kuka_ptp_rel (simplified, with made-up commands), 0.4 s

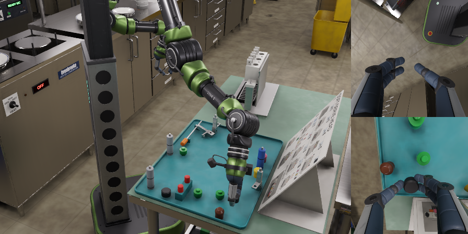R joints 77 28 53 -32 -57 -122, 164 -804 952, 1 3 -100, 55 84 3, 22, tips 0 -19 146, 12 18 147, -12 22 147. L joints 2 -27 109 0 -110 0, 249 226 911, 19 1 -98, -98 -4 -19, 20, tips 0 19 145, 12 -18 147, -12 -18 147. Torso joints 841. Base. Camera -266 -1610 1772, 25 82 -51, 96 -29 0

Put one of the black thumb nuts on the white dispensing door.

R: PTP_REL {A1 -4.11, A2 -9.11, A3 19.95, A4 3.20, A5 -9.13, A6 -6.73}
R: GRIP(7.0)
R: SET_thumb({thumb_x 0.0, thumb_y 0.5, thumb_z -1.1})
L: PTP_REL {A1 0.16, A2 0.02, A3 -0.03, A4 -0.05, A5 0.01, A6 -0.17}
L: GRIP(20.8)
